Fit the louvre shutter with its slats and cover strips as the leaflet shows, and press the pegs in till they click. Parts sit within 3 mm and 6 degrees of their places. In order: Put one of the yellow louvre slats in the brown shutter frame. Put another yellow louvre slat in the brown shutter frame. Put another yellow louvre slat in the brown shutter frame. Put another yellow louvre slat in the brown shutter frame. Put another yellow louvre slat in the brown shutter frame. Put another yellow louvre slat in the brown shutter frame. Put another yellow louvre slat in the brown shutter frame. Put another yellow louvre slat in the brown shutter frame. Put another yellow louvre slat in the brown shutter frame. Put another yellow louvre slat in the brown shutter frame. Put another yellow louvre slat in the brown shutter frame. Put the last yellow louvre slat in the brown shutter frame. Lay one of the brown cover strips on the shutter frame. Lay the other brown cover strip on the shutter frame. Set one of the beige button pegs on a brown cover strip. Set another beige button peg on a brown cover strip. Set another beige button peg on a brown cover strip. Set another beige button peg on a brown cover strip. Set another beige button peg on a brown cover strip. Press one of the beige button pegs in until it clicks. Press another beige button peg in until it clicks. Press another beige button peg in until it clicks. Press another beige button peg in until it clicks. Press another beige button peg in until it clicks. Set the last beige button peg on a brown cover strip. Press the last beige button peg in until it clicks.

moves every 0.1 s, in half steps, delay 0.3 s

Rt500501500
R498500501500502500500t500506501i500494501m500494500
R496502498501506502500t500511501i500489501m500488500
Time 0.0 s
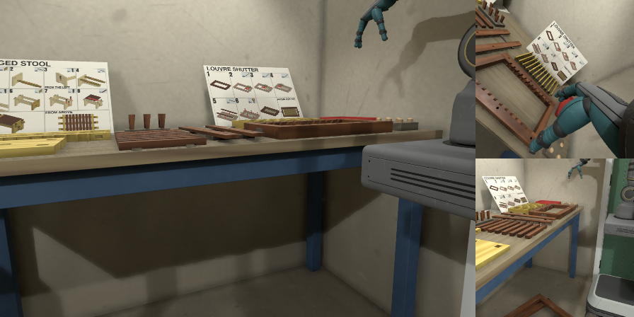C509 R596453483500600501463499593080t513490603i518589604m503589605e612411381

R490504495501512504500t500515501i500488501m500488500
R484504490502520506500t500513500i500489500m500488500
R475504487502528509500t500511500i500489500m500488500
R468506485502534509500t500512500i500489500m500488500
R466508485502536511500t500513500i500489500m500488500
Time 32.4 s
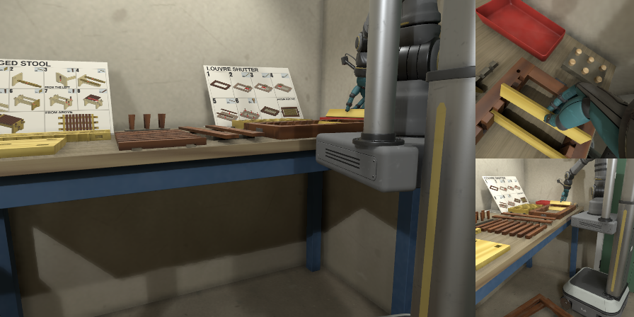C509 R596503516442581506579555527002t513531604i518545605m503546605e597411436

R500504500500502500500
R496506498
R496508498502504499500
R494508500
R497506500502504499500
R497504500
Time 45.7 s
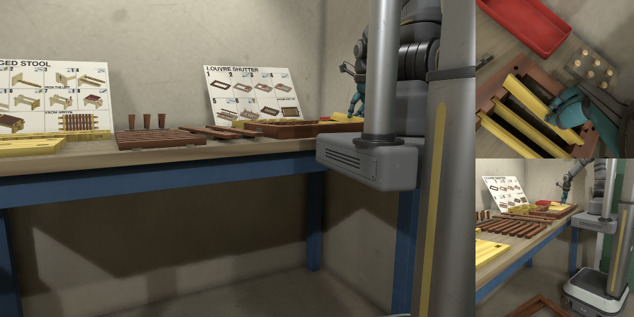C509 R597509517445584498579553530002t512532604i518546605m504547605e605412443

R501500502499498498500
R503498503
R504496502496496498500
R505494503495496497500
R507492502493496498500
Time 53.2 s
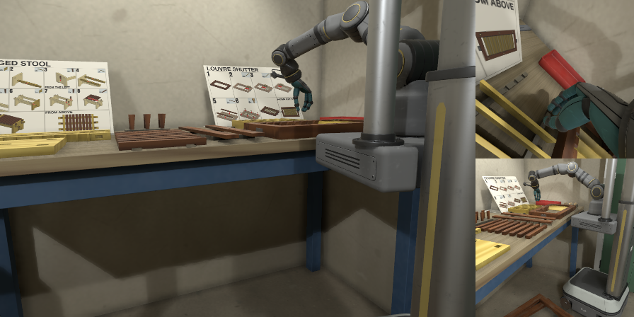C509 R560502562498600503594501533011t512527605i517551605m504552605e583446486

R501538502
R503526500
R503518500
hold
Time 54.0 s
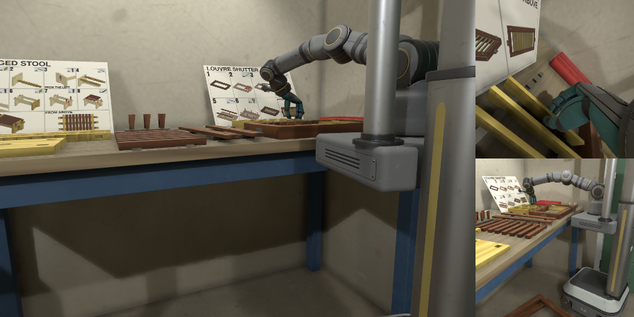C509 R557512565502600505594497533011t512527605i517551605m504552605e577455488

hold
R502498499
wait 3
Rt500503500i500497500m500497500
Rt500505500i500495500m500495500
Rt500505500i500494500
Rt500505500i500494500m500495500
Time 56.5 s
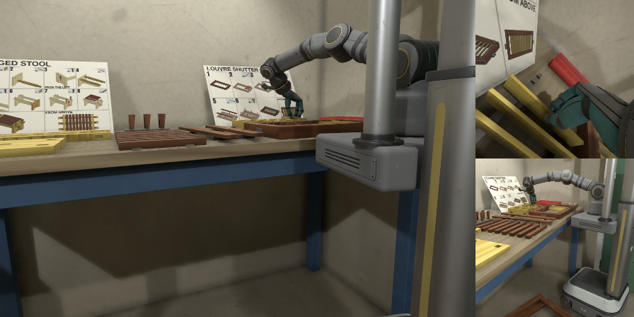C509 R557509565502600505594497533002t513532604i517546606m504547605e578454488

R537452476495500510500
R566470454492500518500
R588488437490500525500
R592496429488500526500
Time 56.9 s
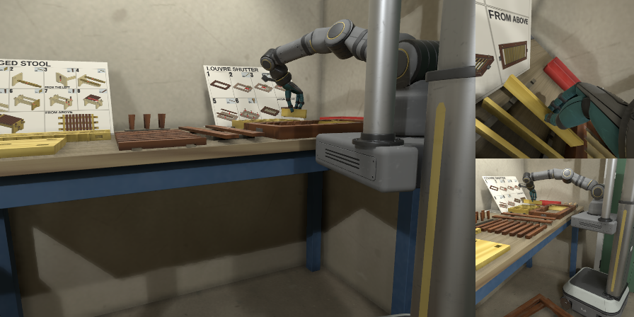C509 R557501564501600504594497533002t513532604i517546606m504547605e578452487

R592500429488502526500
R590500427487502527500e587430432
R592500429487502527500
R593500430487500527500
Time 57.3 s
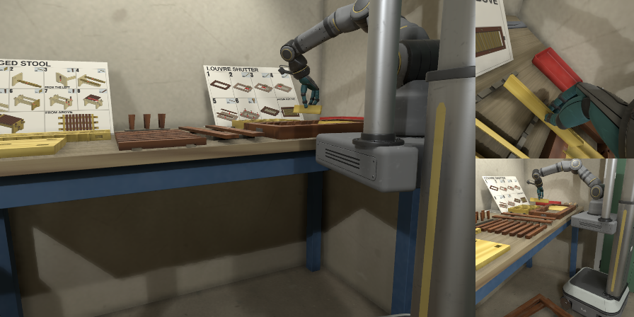C509 R571498554488599499594512533002t513532604i517546606m504547605e594435481

R593502433487500527500
R591504434487500527500
R591502431487502527500
R590500430487502527500
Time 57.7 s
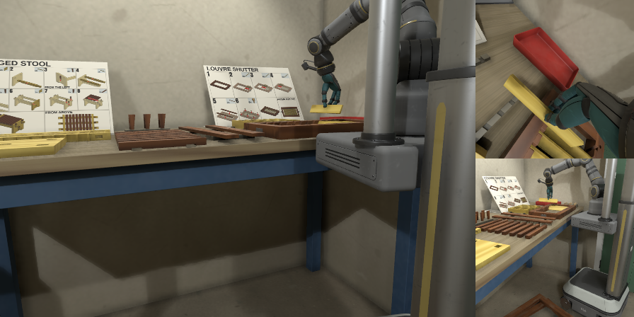C509 R586499541473596493591528531002t513532604i517546606m504547605e608424469

R589502431488502526500
R578506438490500525500
R550512457493500517500
R519516476
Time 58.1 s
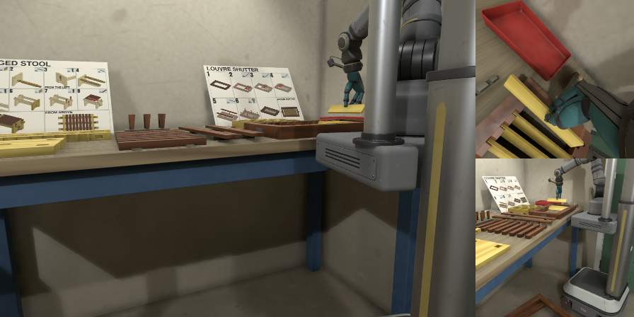C509 R601499529457589486585545528002t513532604i517546606m504547605e613417456

R498516491497500503500
R495512497
hold
R500502500
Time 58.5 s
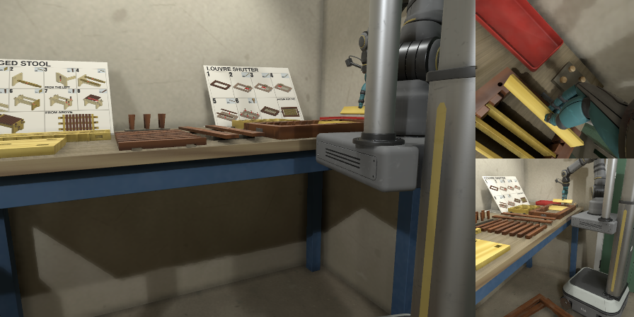C509 R608501522449584483580554526002t513532604i517546606m504547605e614415449

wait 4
R498500501
Rt500508498i500493498m500496498
hold
R501500502
hold
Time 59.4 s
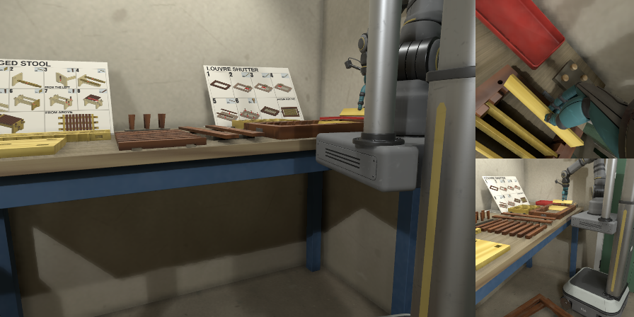C509 R608502522449584483580554526002t513532604i517546606m504547605e614415450

hold
R500502500
R500504500503500500500
R497508500506502500500
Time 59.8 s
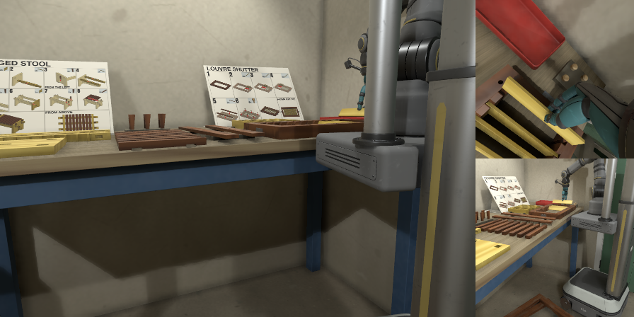C509 R608502522449584483580554526002t512532605i518546606m504547605e615415450

R497508500508502501500
R496508498508502501500
R496508498507502502500
R495508497
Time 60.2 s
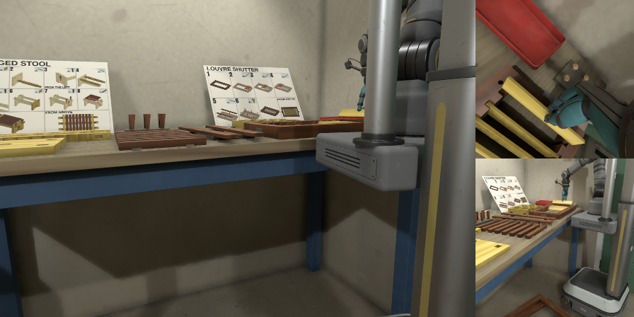C509 R608503522449584484580554526002t512532605i518546606m504547605e614415449

R495508497504502502500
R495508497
R497508497
R497506497
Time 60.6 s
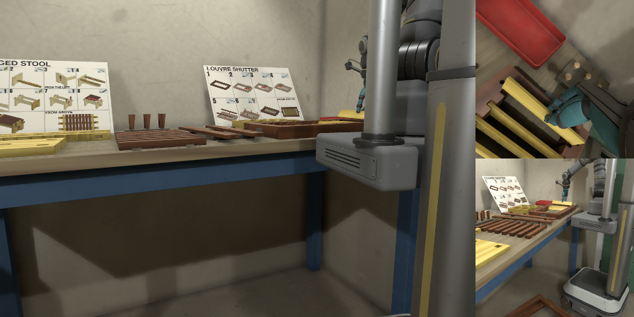C509 R607504521448585488580553527002t512532605i518546606m504547605e613414448

hold
hold
hold
hold
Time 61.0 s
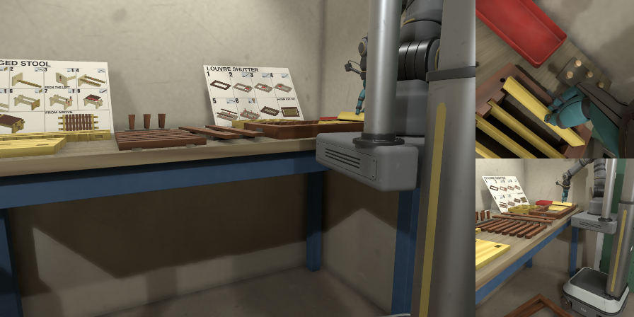C509 R606506521448585489580553528002t512532605i518546606m504547605e612414447

R500500500e509502498
R500502500500500503500e510504499
R499504498497498503500
R497506500
R496506501496496498500
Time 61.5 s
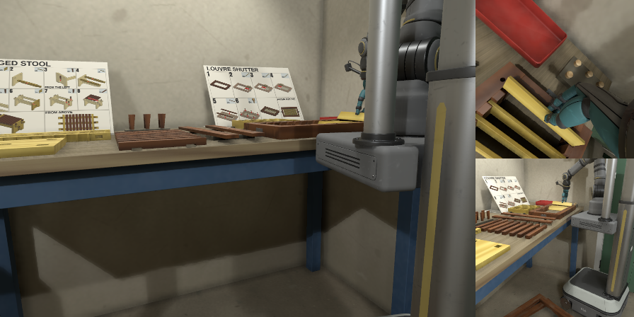C509 R606506521448585489580553528002t512532605i518546606m504547605e613414447

R496506501
R496506501497498500500t502509497m500497499
R498504501497498500500
hold
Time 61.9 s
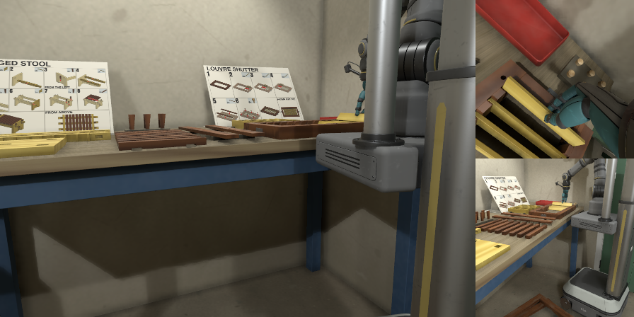C509 R605507521448584487579554528002t512532605i518546606m504547605e614415449

R500500500
R500500500
hold
hold
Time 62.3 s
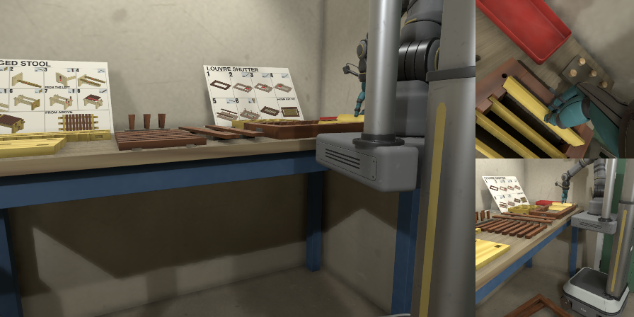C509 R605507521448584485579554528002t513532605i518546606m504547605e615415449

Rt500504499i500497499m500499500
Rt501500500i500499500m500499500
Rt500499500i500501500m500501500
Rt500498500i500502500m500502500
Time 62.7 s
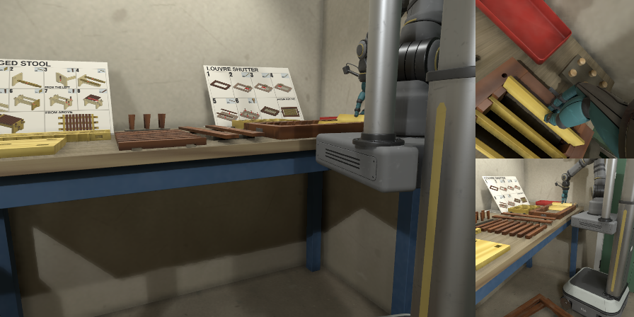C509 R605508520448584485579554528002t513532605i518546606m504547605e615415449

Rt500498500i500503500m500503500
Rt500497500i500503500m500503500
Rt500497500i500504500m500503500
Rm500503500
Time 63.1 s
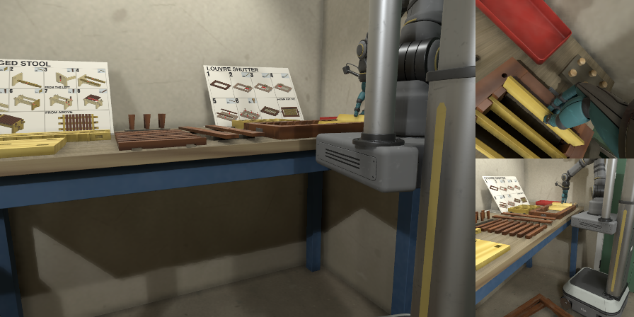C509 R605508520448584485579554528006t513529605i518548606m504549606e615415449

Rm500503500
Rm500503500
Rm500503500
Rm500504501
hold
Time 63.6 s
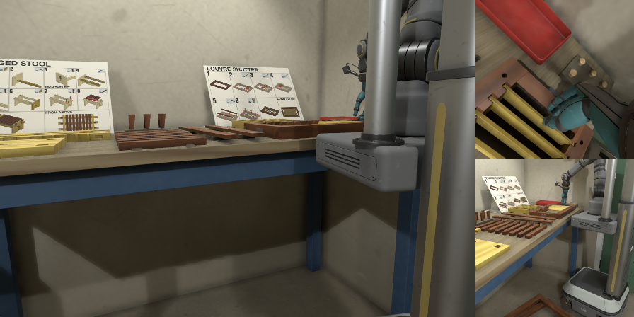C509 R605507520448584485579554528011t513527605i518551606m504551605e615415449

Ri500502500
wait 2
R503496503i499501500
R505488503
R511474506
R512464514m500500501
R496464535502500499500i501500500m500498500
R473472558503502495500i501499500
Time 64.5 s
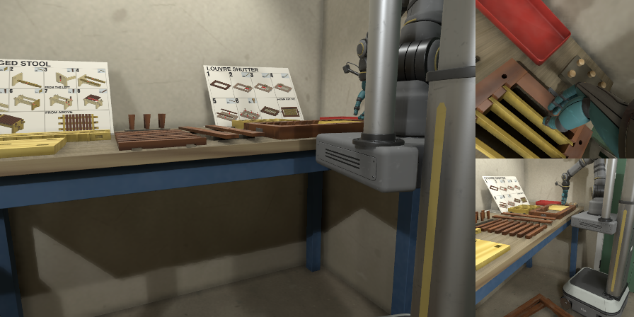C509 R605506521448584485579554528014t513527605i517552606m504554606e615415449

R440482568509502486500m500498499
R416490568514502480500
R402496564517502474500t500501500
R398498562519502473500
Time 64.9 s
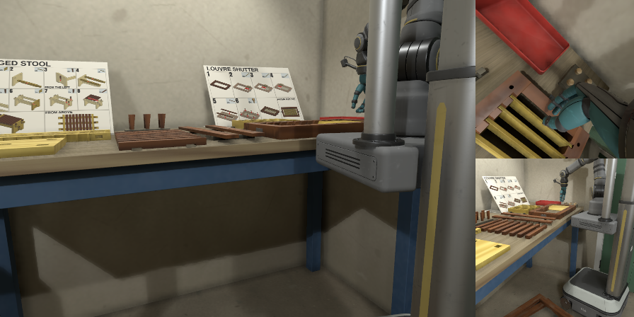C509 R602500529450586487581551528013t513526605i518552606m504552606e615417453

R398500562518502471500
R395500562519502473500e457536572
R398504562519502473500
R401506560520502472500
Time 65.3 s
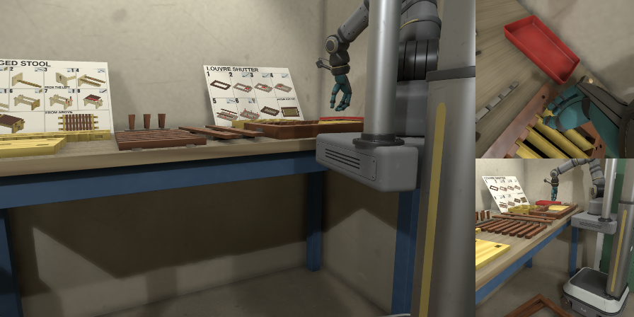C509 R588500538462593495587537532012t513527605i518552606m504552605e611419460

R401506560520502472500
R396502561520502472500
R396504561519502473500
R402510558517502474500
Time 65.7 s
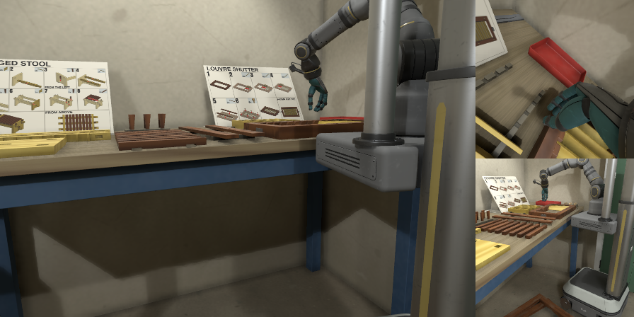C509 R569501550481598507593516534011t513527605i518552606m504552605e599428475

R430530542513502481500
R462548523508500488500
R488550508
R498542501
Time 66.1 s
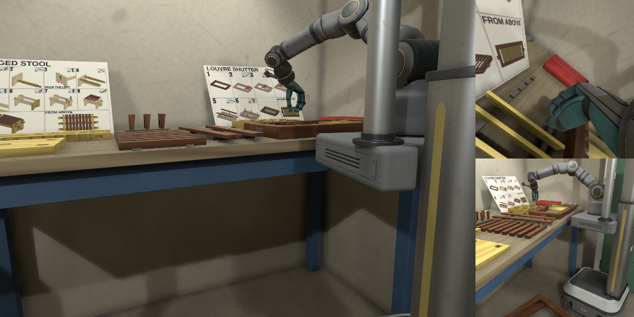C509 R554502560494599516594500533011t513527605i518551606m504552605e586439482

R500528500
R502518499
hold
R503502500
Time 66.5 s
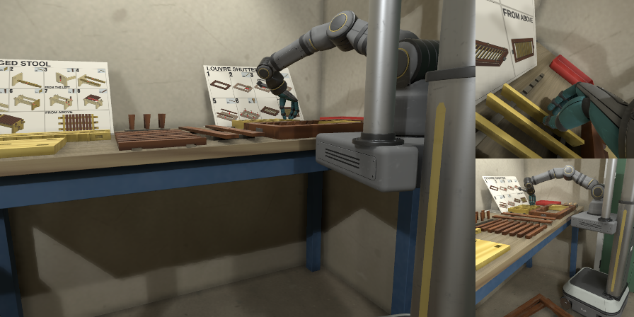C509 R550510561498598519594496533011t513527605i518551606m504552605e579447485

hold
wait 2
Rt500504500i500496500m500497500
Rt500506500i500494500m500495500
Rt500507500i500494500
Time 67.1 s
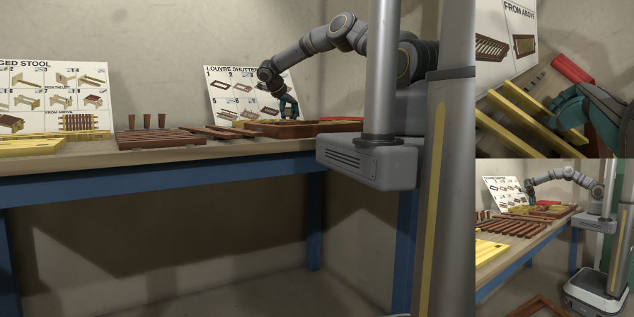C509 R550512561498598519594496533011t513527605i518551606m504552605e579447485

Rt500507500i500493500m500495500
Rt500503499i500498499m500499500
Rt501507497i499495498m500499499
Rt501512495i499494497m500498498
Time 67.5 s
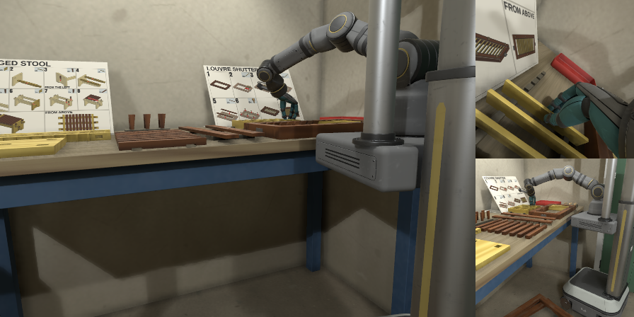C509 R550512561498598519594496533003t513531605i518547606m504548606e579447485

Rt501511496
Rm500497499
Rt501509497
hold
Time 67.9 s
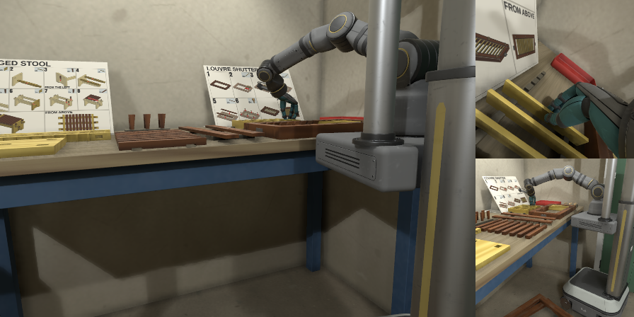C509 R550512561498598519594496533002t513533605i518547606m504548605e579447485

R500496500
R500492500
R500486500
R502478499
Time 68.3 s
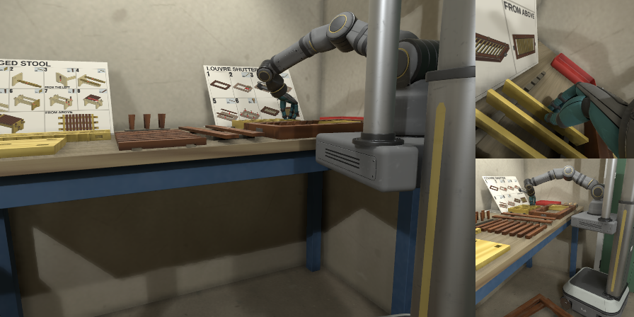C509 R550512561498598519594496533002t513533605i518547606m503548605e579447485

R503468500e507492499
R501458502
R503448497500500503500
R505442488500500506500
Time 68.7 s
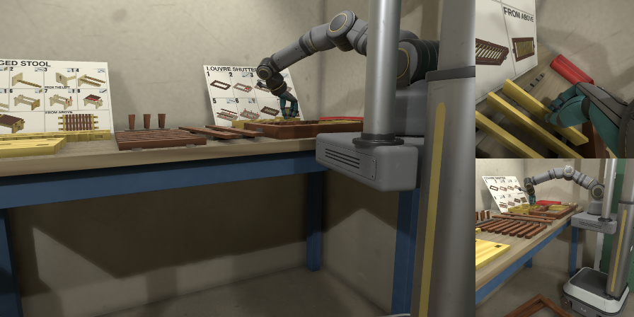C509 R550509561498598519594496533002t513533605i518547606m503548605e579447485

R516454457496500514500
R526472427491500521500
R533490400487502527500
R535498390487502530500
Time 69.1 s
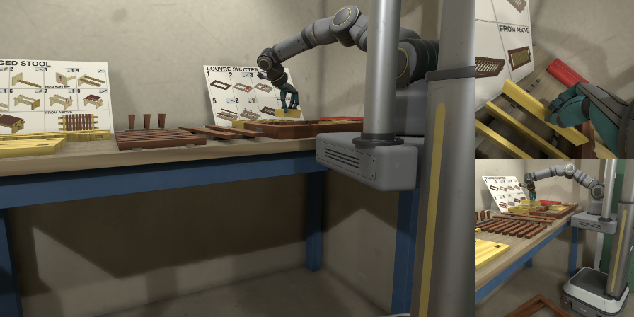C509 R551501560496598519594498533002t513533605i518547606m503548605e581443484

R535502388485502532500e571424423
R536502389485500532500e563432414
R536502389485500532500
R533502389485500532500
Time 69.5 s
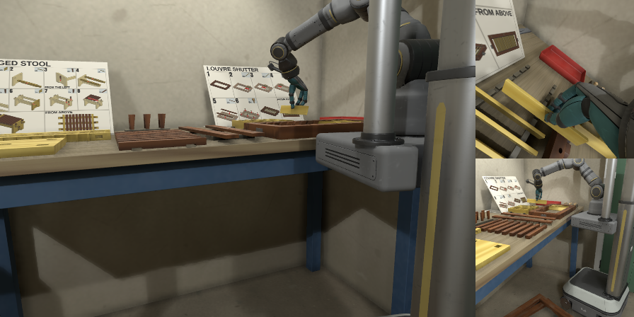C509 R556499542478597512593517532002t513533605i518547606m503548605e595425471

R533502389485502532500
R535504390482502531500
R533506395484502530500
R528510404487500527500
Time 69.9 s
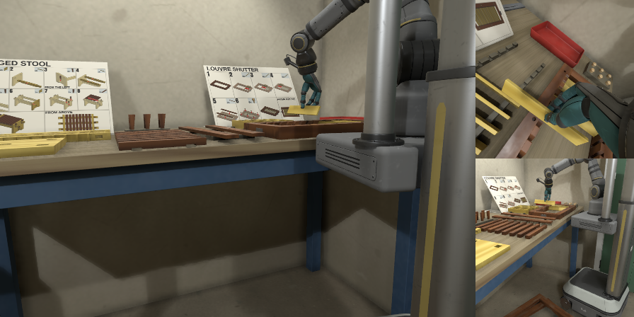C509 R560499525463593505589534531002t513533605i518547606m503548605e601417458

R513512433493500519500
R501514465
R494512487
R495510497
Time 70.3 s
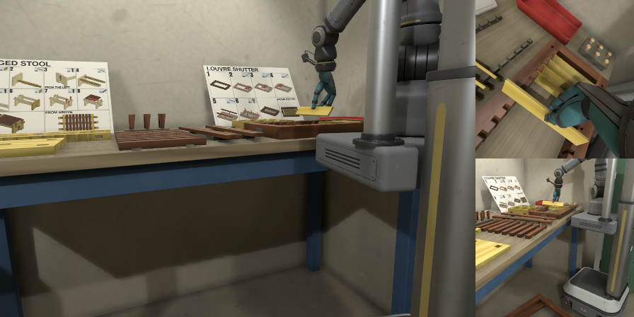C509 R565500505447585499581552526002t513533605i518547606m503548605e592411431

R497504500497500500500
hold
R501500502498500501500
hold
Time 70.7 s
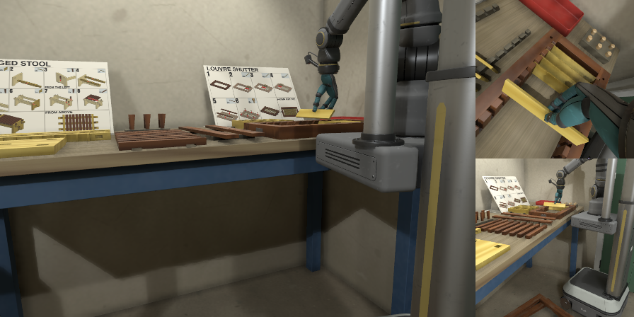C509 R564502504445584498581553526002t513533605i518547606m503548605e592411430

R500500500
hold
hold
R500500500502500499500
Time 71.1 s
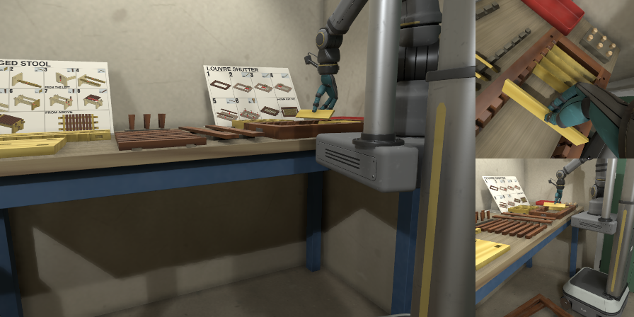C509 R564502504445584497580554526002t513533605i518547606m503548605e592411431

R498502501503500500500
R496506498504502499500
R493508498506502500500
R493510498507502499500
R493510498
R494510500m500496498
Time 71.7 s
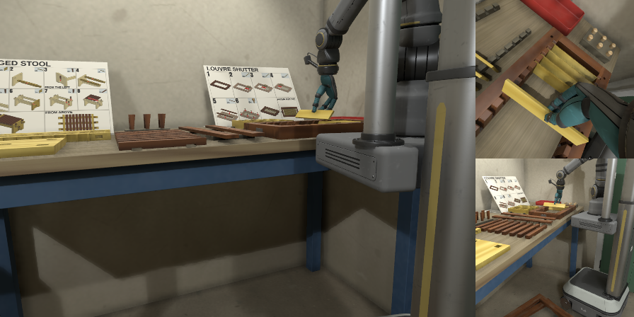C509 R564503503445584499581553526002t513533605i518547606m503548605e592411430

R496508498
R496506498
R497504497
R500502497501500502500
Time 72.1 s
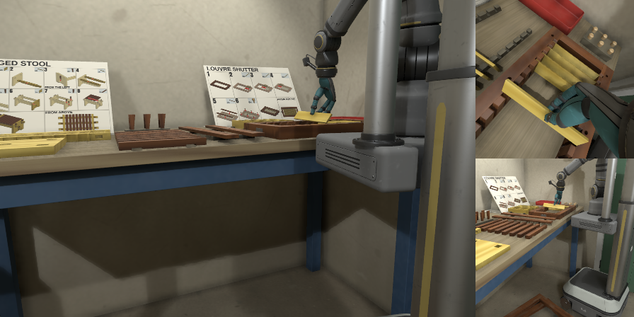C509 R562504503446584502581552527002t513533605i518547606m503548605e592411430

R502502499
hold
hold
hold
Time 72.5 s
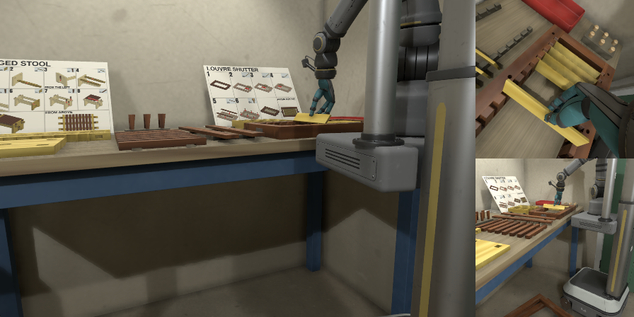C509 R562505502446584502581552527001t513533605i518547606m503547605e592411430

hold
R503500500
R504500502503500500500
hold
R504502502504500502500
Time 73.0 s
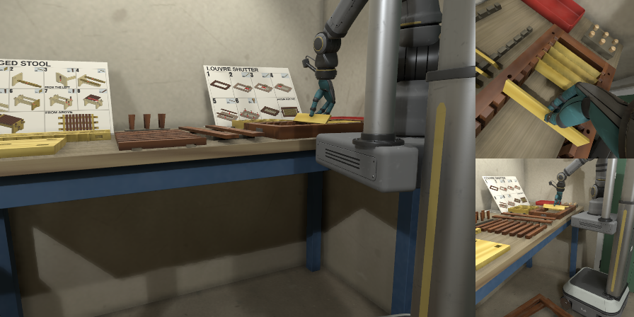C509 R562506502445584502581552528001t513533605i518547606m503547605e591411430

hold
hold
hold
hold
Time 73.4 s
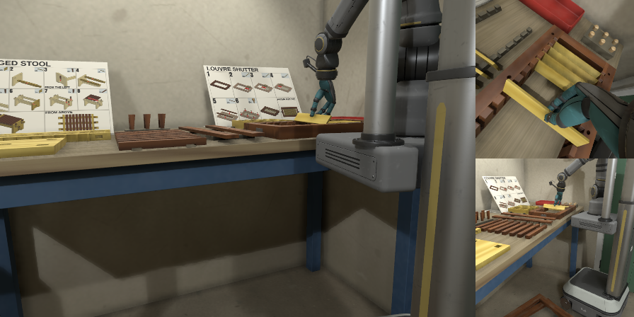C509 R562506502445583504580552529001t513533605i518547606m503547605e591412429

R500498500
R500498500502498499500
R497500500t500509497i500493497
R496504501499496498500
R493508501496496498500
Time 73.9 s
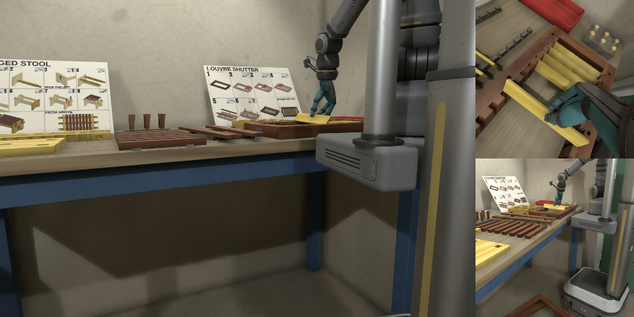C509 R562506502445583504580552529001t513533605i518547606m503547605e591412428

R493510501
R492512499
R493512498
R490514498
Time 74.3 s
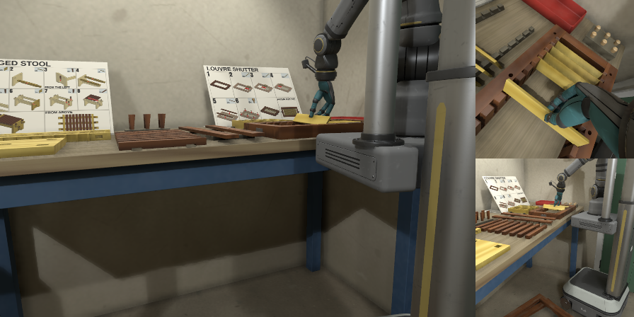C509 R561507502445584502580551530001t513532605i518546605m503547605e591411430

R490512498497498500500
R492512499
R494508500
R497506500
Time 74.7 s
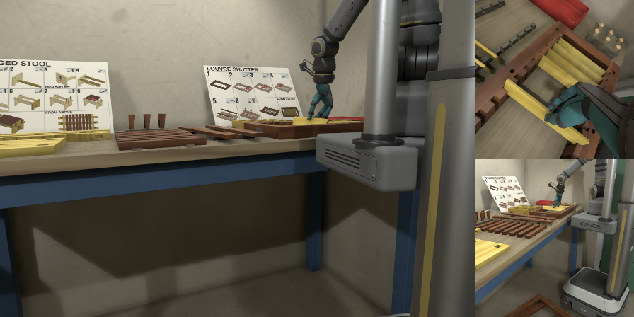C509 R560509502446584502580551530001t513532605i518546605m503547605e593411433

hold
hold
hold
Rt500507498i499495499m500498499
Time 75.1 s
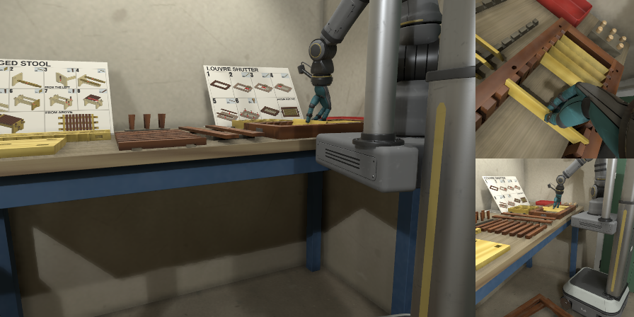C509 R559510501446584500580552530001t513532605i518546605m503547605e595411436

Rt500502500i500498500m500499500
Rt500499500i500501500m500501500
Rt500499500m500501500
Rt500498499i500502499m500502499
Rt500498500i500503500m500503500
